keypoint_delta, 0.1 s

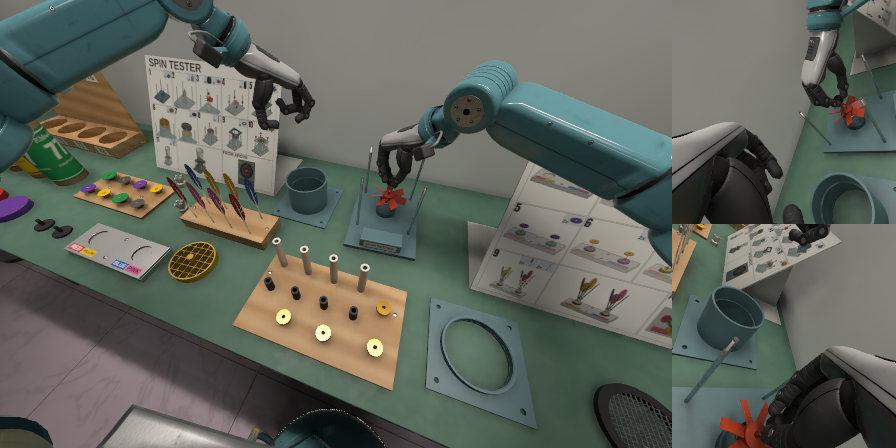R 121 310 400, 1 100 0, -54 0 84, 9, tips 15 33 124, 21 56 125, 4 59 125. L -97 213 440, 0 100 0, -86 0 -51, 19, tips 17 -23 106, 17 -71 107, 6 -44 74. Base. Head 12 49. Camera 425, 0 76 65, 100 0 0

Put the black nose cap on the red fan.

R500512500495500508505500492t500510497i500496499m500494497 L500500500496500498504500502t500500500i500500500m500500500 B500500500
